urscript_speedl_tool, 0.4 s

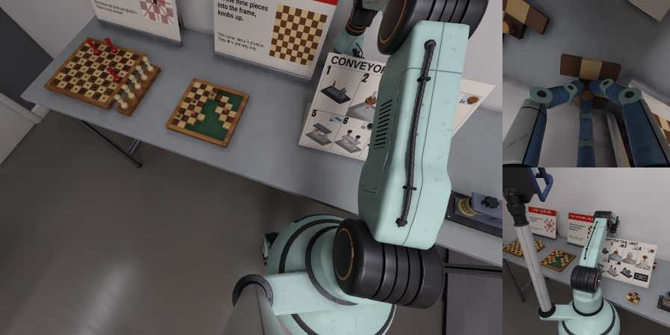R 319 616 638, 0 100 0, -94 0 35, 10, tips 0 -12 147, 11 7 147, -12 7 147. Base. Head -5 69. Camera 695, 0 93 36, 100 0 0

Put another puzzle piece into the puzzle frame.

speedl(in_tool([0.025, -0.033, -0.140, 0.00, 0.00, 0.00]), a=5)
rq_move(255)
set_thumb([0.000, 0.000, 0.000])
set_index([0.004, -0.002, 0.002])
set_middle([0.000, 0.000, 0.000])
set_base([0.000, 0.000, 0.000])
set_head([0.00, 0.00])
